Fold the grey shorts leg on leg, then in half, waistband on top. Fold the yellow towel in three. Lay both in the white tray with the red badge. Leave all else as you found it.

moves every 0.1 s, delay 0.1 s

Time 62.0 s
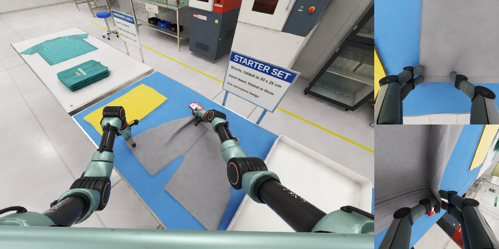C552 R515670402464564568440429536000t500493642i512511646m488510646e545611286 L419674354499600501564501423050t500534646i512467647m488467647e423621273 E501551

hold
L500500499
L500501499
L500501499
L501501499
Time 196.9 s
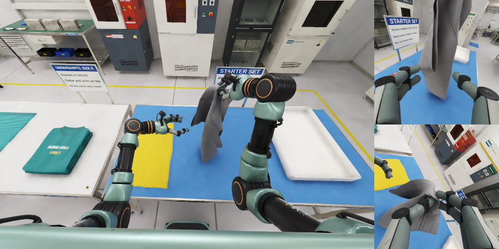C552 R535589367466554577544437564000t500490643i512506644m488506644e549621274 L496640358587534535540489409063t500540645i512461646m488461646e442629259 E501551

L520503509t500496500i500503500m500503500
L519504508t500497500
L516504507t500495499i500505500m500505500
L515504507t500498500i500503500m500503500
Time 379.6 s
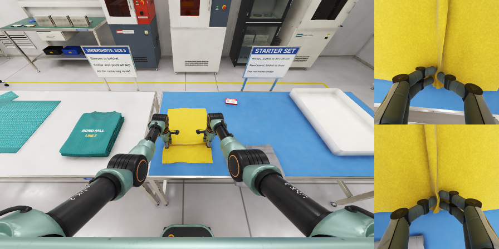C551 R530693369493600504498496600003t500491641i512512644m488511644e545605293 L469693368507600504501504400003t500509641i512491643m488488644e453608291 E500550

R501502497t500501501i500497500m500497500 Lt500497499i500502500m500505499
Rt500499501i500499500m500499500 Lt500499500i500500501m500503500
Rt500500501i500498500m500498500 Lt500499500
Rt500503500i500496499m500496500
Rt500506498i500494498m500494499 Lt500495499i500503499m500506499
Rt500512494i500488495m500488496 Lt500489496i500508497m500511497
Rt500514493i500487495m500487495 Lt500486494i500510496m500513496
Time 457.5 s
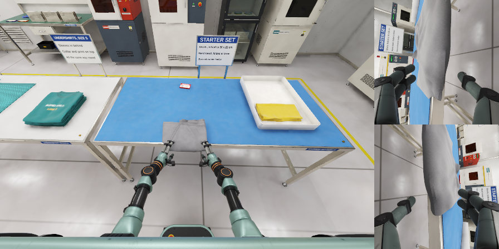C551 R524695358466538586501409540083t500449646i512550647m488549647e548633239 L475695360538538584499591459084t500551646i512450647m488451647e448633241 E500550

R500499501 L501499501500500500500
hold
hold
R500499502500501500500 L499499502500501500500
R500499505500502500500 L499500505500501499500i500501500
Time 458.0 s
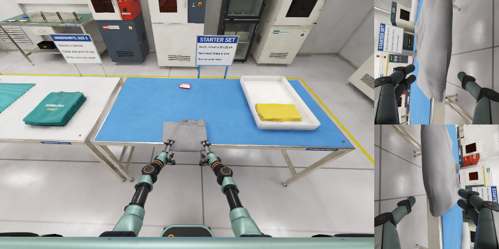C551 R524695359466538586501409540083t500449646i512550647m488549647e548633240 L475695360538538584499591459084t500551646i512450647m488451647e448633243 E500550

R500499506 L500499506500501499500
R500499506 L500499505
R501499505 L500499504
R501498504t500502500i500499500m500499500 L500498504t500499500
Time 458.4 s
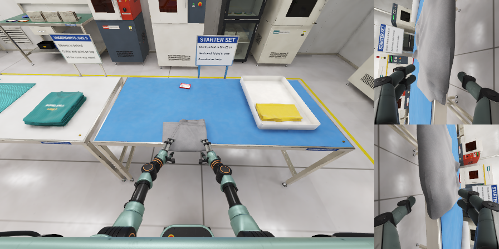C551 R525695362468538587502409540083t500449646i512550647m488549647e548633242 L475695363540538584499591459083t500551646i512451647m488451647e447632245 E500550

R500498504t500501500 L500497504t500496500i500503500m500503500
R500498504 L500498503t500499500i500501500m500501500
R500498503t500504500i500497500m500497500 L500498502t500497500i500503500m500503500
R500499503t500501500i500498500m500499500 L500498502t500499500i500501500m500501500
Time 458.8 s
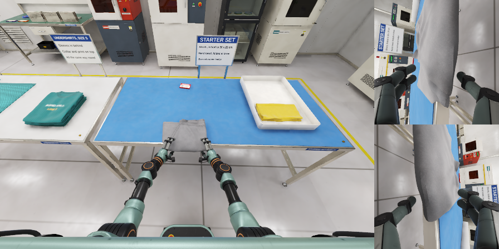C551 R525694364468538587502409540082t500450646i512549647m488549647e548632244 L475694365540538584499591459080t500548646i512452647m488452647e447632247 E500550

R500498502t500503500i500497500m500497500 L500498502t500497500i500503500m500503500
R500498502t500501500 L500498501t500499500i500503500m500503500
R500498501t500504500i500496500m500496500 L500497501t500497500i500503500m500503500
R500497501t500501500 Lt500490499i500508499m500508499
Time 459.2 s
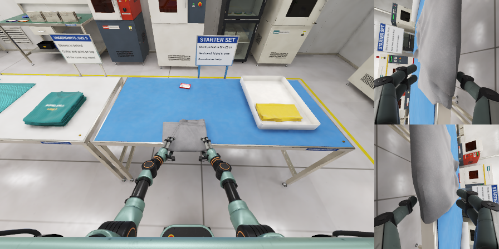C551 R525694365468538587502409540076t500453646i512546647m488546647e548632245 L475694366540538584499591459075t500547646i512455647m488455647e447632248 E500550

R500497501t500501500 L500497500t500497500i500504500m500504500
R500497501t500508500i500493500m500493500 Lt500496500i500505500m500505500
Rt500503500i500496500m500495500 L500498499t500496500i500504500m500504500
R500497499t500504500i500495500m500495500 L500498499t500497500i500503500m500503500
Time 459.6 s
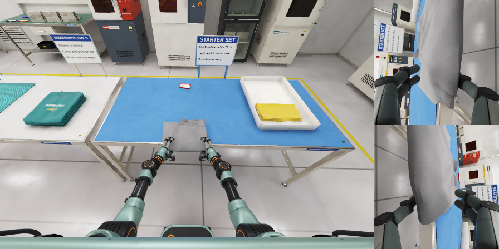C551 R525693366468538587502409540070t500456646i512543647m488543647e548632246 L475693366540538584499591459065t500541646i512460647m488460646e447632248 E500550

Rt500502500i500498500m500498500 Lt500497500i500503500m500503500
R500498498t500508499i500494499m500495499 L500498498t500490498i500508499m500508499
Rt500503500i500497500m500497500 L500498497t500495500i500505500m500505500
R500499497t500505500i500495500m500495500 Lt500495500i500505500m500505500
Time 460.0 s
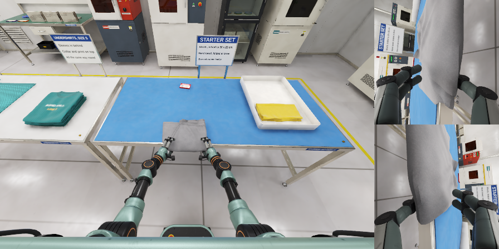C551 R525693366468538587502409540060t500461645i512538646m488538647e548632245 L475693366540538584499591459055t500536645i512464646m488464646e447632247 E500550

Rt500505500i500495500m500495500 L500499498t500498501i500504501m500504501
R500499498i500495500m500491500 L500499498t500496500i500503500m500503500
R500499498t500505500i500495500m500495500 L500499497t500488497i500509498m500509498
R500499497t500508500i500492500m500492500 L500500497t500495500i500505500m500505500
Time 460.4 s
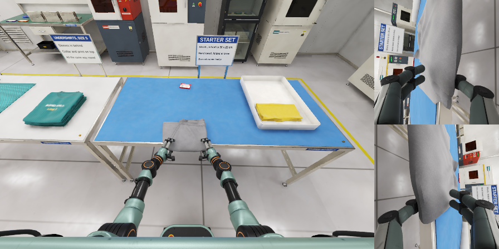C551 R525693365468538587502409540048t500467645i512532646m488532646e548632245 L475693365540538584499591459044t500530645i512470647m488470647e447632247 E500550

R500499497t500505500i500495500m500495500 L500500497t500496501i500504501
R500500497t500508500i500492500m500492500 L500500497t500498502i500506501m500506501
Rt500505500i500496500m500495500 L500500497t500496500i500504500m500504500
R500501497t500508500i500492500m500492500 L500501497t500495500i500508500m500508500
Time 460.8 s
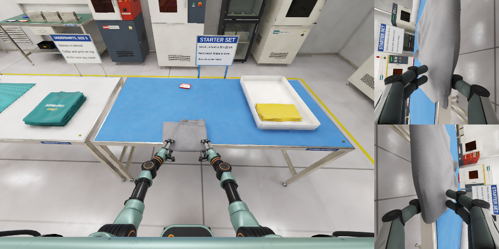C551 R525693364468538587502409540031t500475645i512524646m488523646e548632244 L475693364540538584499591459029t500523646i512477647m488477647e447632246 E500550

R500501497t500503499i500498499m500498499 L500501498t500495500i500505500m500505500
R500501497t500512496i500491497m500491497 L500501498t500495500i500505500m500505500
Rt500519492i500485495m500485495 Lt500495500i500505500m500505500
Rt500520491i500484495m500484494 Lt500497499i500502499m500502499
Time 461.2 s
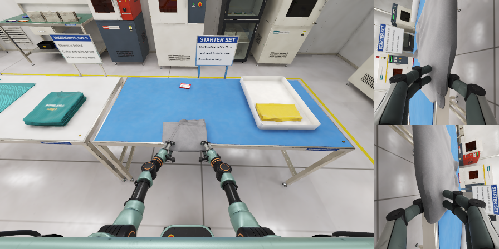C551 R525694363468538587502409540015t500484643i512517645m488516645e548632243 L475694364540538584499591459018t500518646i512483647m488483646e447632246 E500550

Rt500514494m500487496 Lt500489496i500509497m500508497
Rt500513495i500489497m500487496 Lt500482491i500514494m500514494
Lt500480490i500516494m500516494
Rt500513494i500488496m500486495 Lt500484492
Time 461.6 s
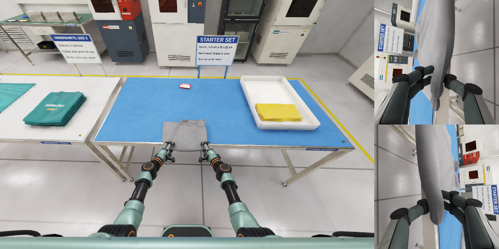C551 R525694364468538587502409540005t500490642i512512644m488513645e548632244 L475694364540538584499591459006t500510643i512488645m488487645e447632246 E500550

Rt500514493i500487495
Rm500485494 Lt500484492
Rt500515493 Li500514494m500514494
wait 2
R499494500499500499500i500487495 L500494500500501500500
R499488501498500499500i500486495 L500488501499501500500
R500485502498500500500 L500485502498501500500
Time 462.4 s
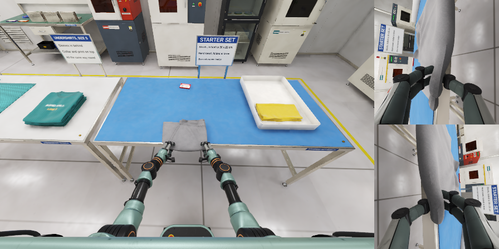C551 R524692364468539586501409541005t500491643i512512645m488512645e547633242 L475693364540538583499591459004t500510643i512489645m488488645e447633245 E500550

R500483503498499501500i500486494m500485494 L500483503498500500500
R500481504498498501500t500516492 L500481503498499500500
R500480504497499500500 L501481504498500500500
R501480504497499500500 L501480505498500500500
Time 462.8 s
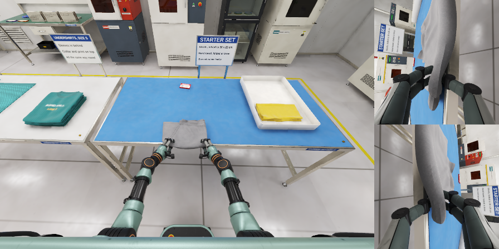C551 R524686365466542584501410545004t500490643i512512645m488512646e547633241 L475686366540541582499590456004t500510643i512489645m488488645e448633243 E500550

R500479505497499501500m500484494 L500478506498500500500
R500478507497499501500i500486494 L500478506497499500500
R500477508497499501500 L500478508497499500500
R500477508497499500500 L500478509497500500500
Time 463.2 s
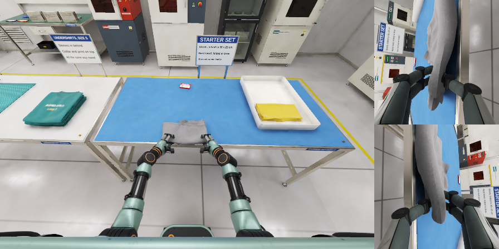C551 R525678367465545582501413549004t500490643i512512645m488512646e547633242 L476678368540544581499588453004t500510643i512489645m488488645e449632244 E500550

R500477509497500500500 L500477510496500500500
R500478510496500500500 L500477511496500500500
R501477512496500500500 L500476512496500500500
R501478514496500500500 L500477513496500500500
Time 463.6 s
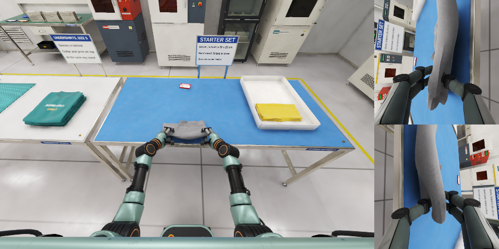C551 R525669372465549579501415553004t500490643i512512645m488511646e547632246 L476669373539548578499585448004t500510643i512489645m488488645e450632248 E500550

R500477516495500500500 L501477515495500500500
R500477517495500500500 L501477516495500501500
R500477517496500500500i500486494 L500477517495500500500
R501478517496500500500 L500477517496500500500
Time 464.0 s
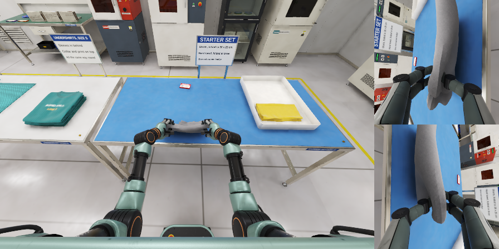C551 R525659380465556575501420560004t500490643i512511645m488511646e547629257 L476659380539555574498581441004t500510643i512489645m488488645e450629258 E500550

R500478517495500500500 L500477517496500500500
R500479518495500500500 L501479517496500500500
R500479519496500500500 L501479518496500501500
R501479519496501500500 L500479519495500501500
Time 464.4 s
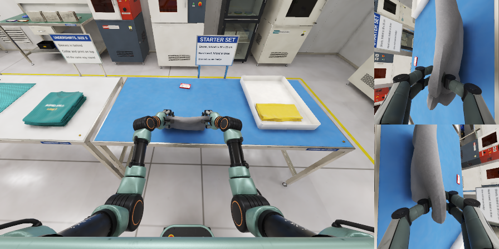C551 R525651387465560572501424565004t500490643i512511645m488511646e547626265 L476651387539559571499577437004t500510643i512489645m488489645e450626266 E500550

R501480519496501500500 L500480519495499501500
R500480518496500499500i500486494m500485493 L500479519496499501500
R500479518496500499500 L501478518497500500500
R500478516496501500500 L501478516497500500500
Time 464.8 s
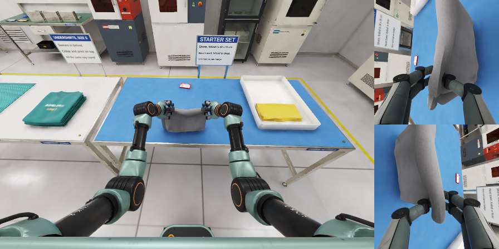C551 R525642396466565567501429570004t500490643i512511645m488511646e548618279 L476642397538565566498572431004t500510643i512489645m488489645e450617280 E500550

R500478515497500500500 L500479515497500500500
R500478514497500500500 L500478514497500500500
R500478514497500500500 L500478513497500500500
R500478512497500500500 L501477511497500500500
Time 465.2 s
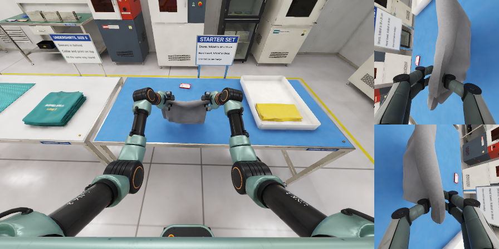C551 R525634403466569564502432574004t500490643i512511645m488511646e549610289 L477633404538568563498569427004t500510643i512489645m488489645e449609290 E500550

R500478510498500500500 L501478510497500500500
R500478507498500500500 L500478508498500500500
R501480505 L500479505498500500500
R501479504499500500500 L500479503
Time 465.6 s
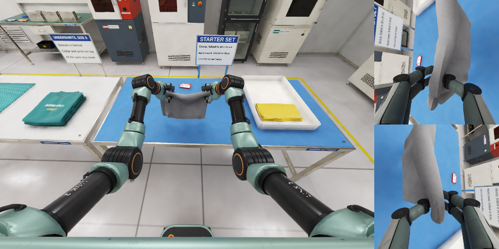C551 R525626407466571562501435576004t500490643i512511645m488511646e549604294 L477626408538570561498566425004t500510643i512489645m488489645e449603295 E500550

R500481503498500500500 L500480502499500500500
R500481502 L500481502499500500500
R500482501499500500500 L500482502499500500500i500514494
R500484500t500518491 L500484500499500500500
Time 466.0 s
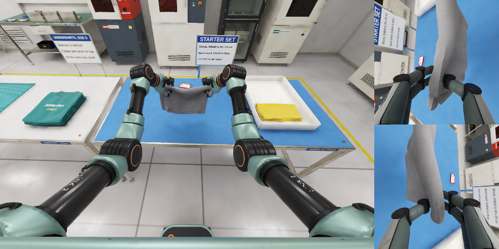C551 R525618410466572560501437577004t500490643i512511645m488511646e549599298 L477618410538571559498564423004t500510643i512489645m488489645e449598299 E500550

R500486499499500500500 L500486499
R500490499 L500490499
hold
hold
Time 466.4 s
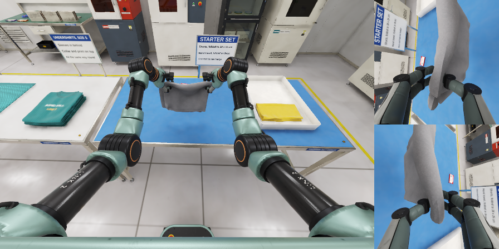C551 R525613410466573559502438578004t500490644i512511645m488511646e549596300 L477613411538572558498564423004t500510643i512489645m488489645e449595300 E500550

hold
hold
R500498497 L500498497
hold
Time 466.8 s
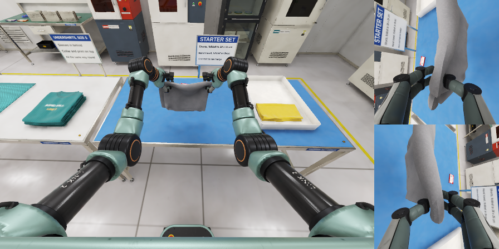C551 R525613410466573559501438578004t500490644i512511645m488511646e549596300 L477613411538572558498564423004t500510643i512489645m488489645e449595300 E500550

L500498497
hold
hold
hold
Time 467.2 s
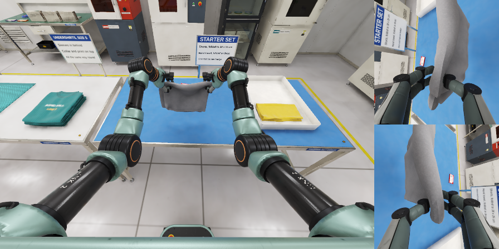C551 R525613410466573559501438578004t500490644i512511645m488511646e549596300 L477612410538572558498564423004t500510643i512489645m488489645e449596300 E500550

hold
hold
hold
hold
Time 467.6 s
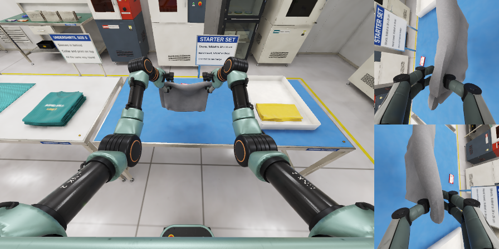C551 R525613410466573559501438578004t500490644i512511645m488511646e549596300 L477613410538572558498564423004t500510643i512489645m488489645e449596300 E500550

hold
hold
hold
hold
B502498500
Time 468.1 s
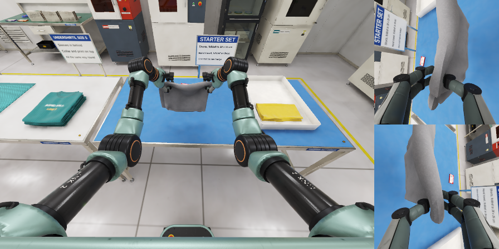C551 R525613410466573559501438578004t500490644i512511645m488511646e549596300 L477612410538572558498564423004t500510643i512489645m488489645e449596300 E500550

B505494500
B508489500
B511485500
B515481500
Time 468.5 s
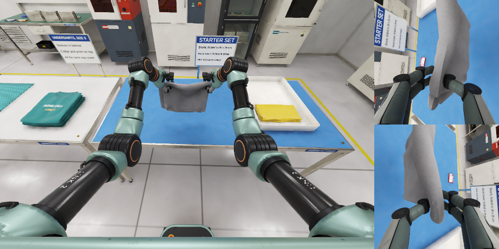C551 R526613410466573559501438578004t500490644i512511645m488511646e550596300 L477612411538572558498564423004t500510643i512489645m488489645e450596301 E500550

B518477500
B522473499
B524470499
B527466500
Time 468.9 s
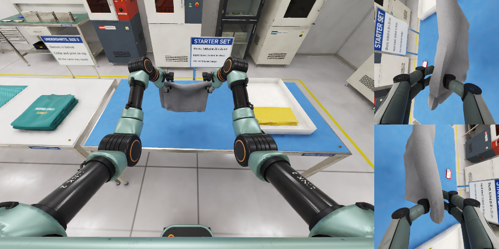C551 R525613410466573559501438578004t500490644i512511645m488511646e550596300 L477612411538572558498564423004t500510643i512489645m488489645e449596301 E500550

B529463500
B532460499
B534457499
B536454500
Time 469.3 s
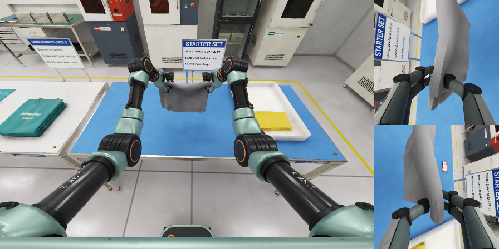C551 R525613410466573559501438578004t500490644i512511645m488511646e550596300 L477613410538572558498564423004t500510643i512489645m488489645e449596300 E500550

B539450500
B541448499
B543446499
B543446499
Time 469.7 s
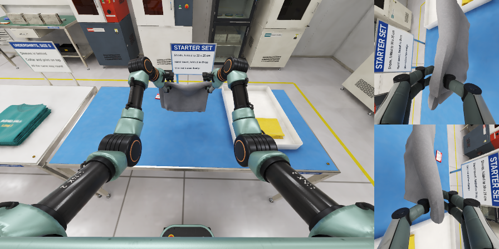C551 R525613410466573559501438578004t500490644i512511645m488511646e549596300 L477613410538572558498564423004t500510643i512489645m488489645e449596300 E500550

B544443499
B545442499
B546441500
B546442500
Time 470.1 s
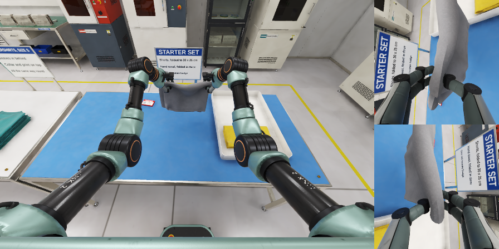C551 R525613410466573559501438578004t500490644i512511645m488511646e550596300 L477612410538572558498564423004t500510643i512489645m488489645e449596300 E500550

B546442499
B545443499
B545443499
L499497497500500500500 B544443499
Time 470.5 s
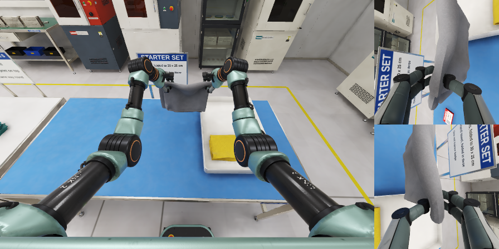C551 R525613410466573559502438578004t500490644i512511645m488511646e549596299 L477613410538572558498563423004t500510643i512489645m488489645e449596300 E500550

B544443499
B543446500
B542448500
B540449499
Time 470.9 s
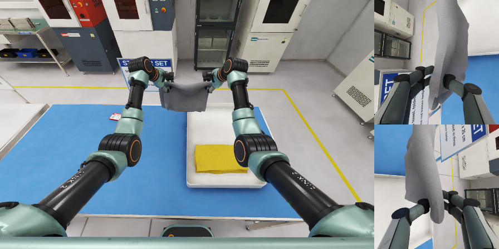C551 R525613410466573559502438578004t500490644i512511645m488511646e549596300 L477612410537572558498563423004t500510643i512489645m488489645e449595300 E500550

B537453499
B536455499
B533458500
B530461500
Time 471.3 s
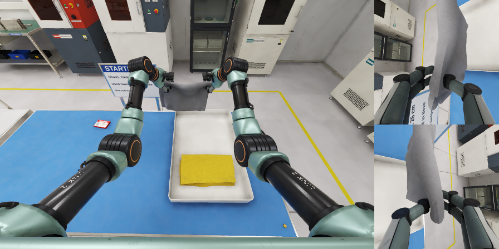C551 R525613410466573559502438578004t500490644i512511645m488511646e549596299 L477612410537572558498563423004t500510643i512489645m488489645e449596300 E500550

B528464499
L498498497 B526467499
B522472500
B519476500
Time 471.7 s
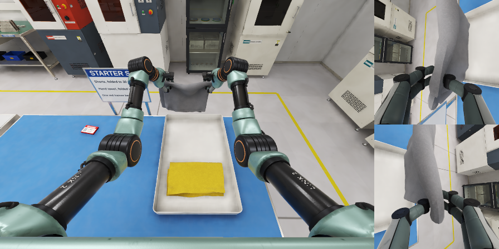C551 R525613410466573559502438578004t500490644i512511645m488511646e549596299 L477613410537572558498563423004t500510643i512489645m488489645e448596300 E500550

B516479500
B514483500
B510488500
B507492500
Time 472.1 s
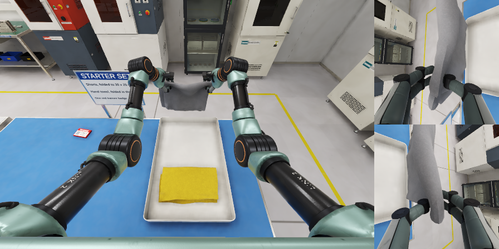C551 R525613410466573559502438578004t500490644i512511645m488511646e549596299 L477612410537572558498563423004t500510643i512489645m488489645e448596300 E500550

B503496500
hold
hold
hold
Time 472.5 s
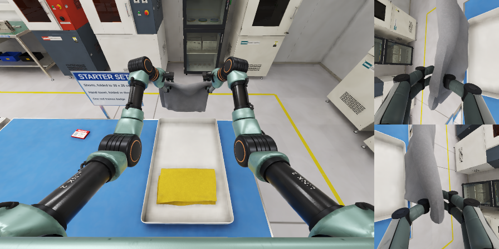C551 R525613410466573559501438578004t500490644i512511645m488511646e549596299 L477612410537572558498563423004t500510643i512489645m488489645e449596300 E500550

hold
hold
hold
hold
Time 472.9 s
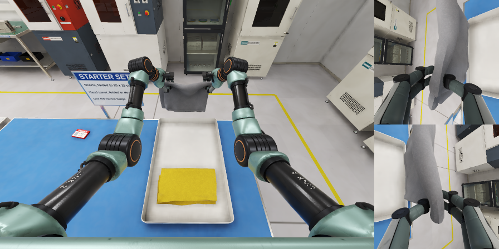C551 R525613410466573559501438578004t500490644i512511645m488511646e549596299 L477613410538572558498563423004t500510643i512489645m488489645e449595300 E500550

hold
hold
hold
hold
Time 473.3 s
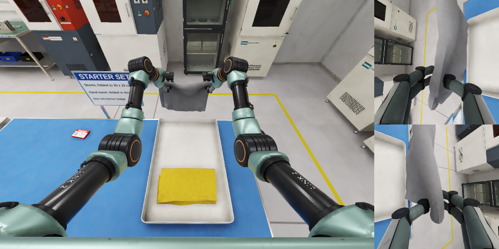C551 R525613410466573559501438578004t500490644i512511645m488511646e549596300 L477612410538572558498563423004t500510643i512489645m488489645e449596300 E500550

hold
hold
hold
hold
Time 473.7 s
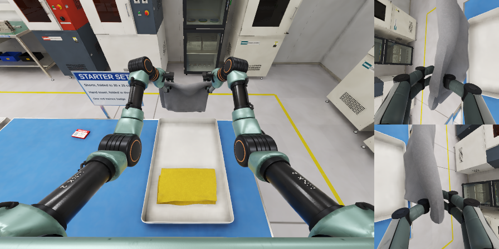C551 R525613410466573559501438578004t500490644i512511645m488511646e549596300 L477613410538572558498563423004t500510643i512489645m488489645e449595300 E500550

hold
hold
hold
R501500502502500500500 L501500502502500500500
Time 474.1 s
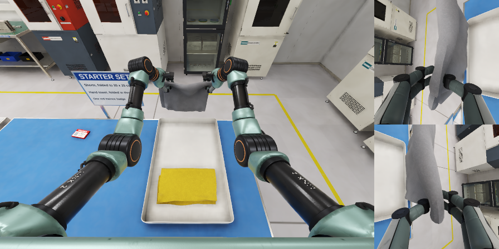C551 R525613410466573559501438578004t500490644i512511645m488511646e549596300 L477612410538572558498563423004t500510643i512489645m488489645e449595300 E500550

R502501505504500500500 L501502505503499499500
R503503507505499500500 L502503507504499499500
R503504508505499500500 L503504508505499500500
R503505508506500500500 L504505509506500501500
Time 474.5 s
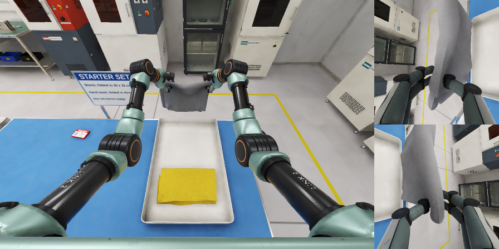C551 R526615414466570563501433574004t500490644i512511645m488511646e551596300 L478614414537568563499568426004t500510643i512489645m488489645e449595300 E500550

R503506508506500501500 L503507509506500501500
R503508507506500500500 L503508507505499500500
R504507506506500500500 L503509505505499500500
R504510504505500500500 L503511504505500500500
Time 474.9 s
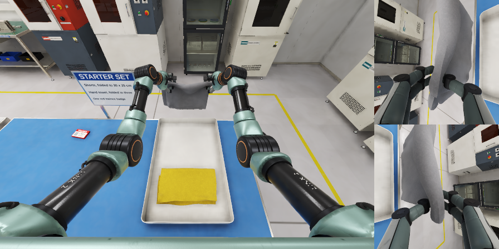C551 R528619418465564569501427568004t500490643i512511646m488511646e552597299 L479618418537564568499573432004t500510643i512489645m488489645e450596300 E500550

R504510503504500500500 L503510504504500500500
R503511502504500500500 L503510503504500500500
R503511501504500500500 L502510502
R502510500 L502510500502500500500
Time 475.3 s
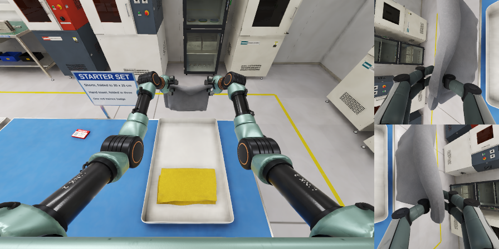C551 R529623420465560572501424564004t500490643i512511646m488511646e552598298 L481623420537560571499576435004t500510643i512489645m488489645e451596300 E500550

R502507499502500500500 L502507499503500500500
R501502499 L501504498
R500500498
hold
